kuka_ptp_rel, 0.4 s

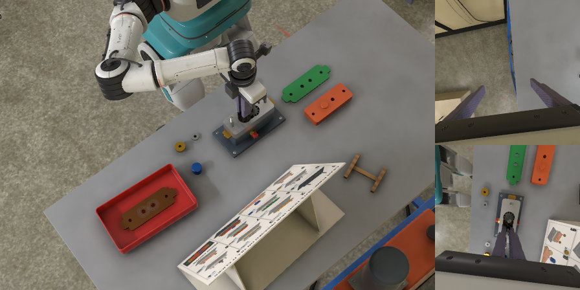R joints 118 43 -99 102 -68 95 -29, 435 -192 1041, 0 0 -100, 100 -4 0, 9. L joints -35 134 26 72 129 -86 4, 493 453 1059, 0 0 -100, 0 -100 0, 128. Torso joints 331. Base. Camera 1082 -727 2562, -36 24 -90, 65 76 -6

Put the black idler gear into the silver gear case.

R: PTP_REL {A1 -0.19, A2 -0.09, A3 -0.05, A4 0.14, A5 -0.14, A6 -0.23, A7 0.18}
R: GRIP(0.3)
